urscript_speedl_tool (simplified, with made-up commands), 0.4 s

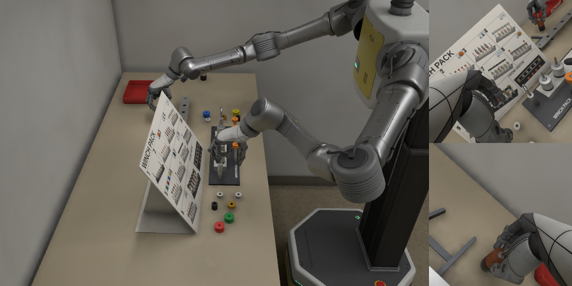R -228 918 1495, 2 100 -1, -99 2 -15, 24, tips 15 31 134, 26 71 135, 7 72 135, -12 47 60. L 44 838 1050, 0 100 0, 96 0 -28, 51, tips 13 -17 134, 26 -85 136, 7 -85 135, -11 -43 71. Base. Camera 988, 0 59 81, 100 0 0

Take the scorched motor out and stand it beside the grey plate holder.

right: speedl(in_tool([-0.004, 0.002, 0.026, -0.01, -0.01, -0.02]), a=5)
right: rq_move(193)
right: set_thumb([0.002, -0.053, 0.015])
right: set_index([0.005, 0.024, 0.005])
right: set_middle([0.001, 0.030, 0.010])
right: set_ring([0.000, 0.000, 0.000])
left: speedl(in_tool([0.000, 0.001, 0.000, 0.00, 0.00, 0.00]), a=5)
left: rq_move(128)
left: set_thumb([0.000, 0.000, 0.000])
left: set_index([0.000, 0.000, 0.000])
left: set_middle([0.000, 0.000, 0.000])
left: set_ring([0.000, 0.000, 0.000])
set_base([0.000, 0.000, 0.000])
